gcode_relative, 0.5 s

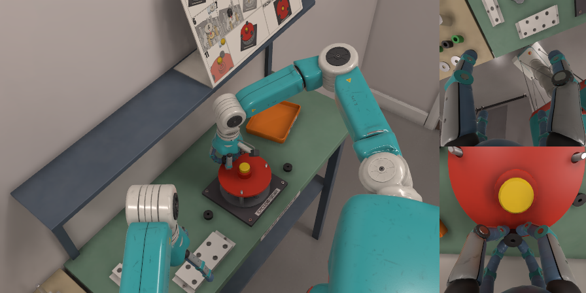R 440 -427 95, 9 -5 -100, 91 40 6, 20, tips 0 -16 122, 16 0 122, 0 18 123, -17 0 123. L 419 17 322, 0 0 -100, 0 -100 0, 126, tips 0 73 123, 73 0 123, 0 -73 123, -73 0 123. Camera 197 328 1100, 21 -61 -77, -96 -27 -5

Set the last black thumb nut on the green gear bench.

T1 G91 G1 X-0.2 Y-0.3 Z0.2 A0.7 B-0.4 C-6.6 S22.4
T1 M100 (thumb) 0.0 -31.7 21.8
T1 M100 (index) 41.0 1.0 34.3
T1 M100 (middle) -1.0 41.8 35.3
T1 M100 (ring) -41.5 1.0 32.8
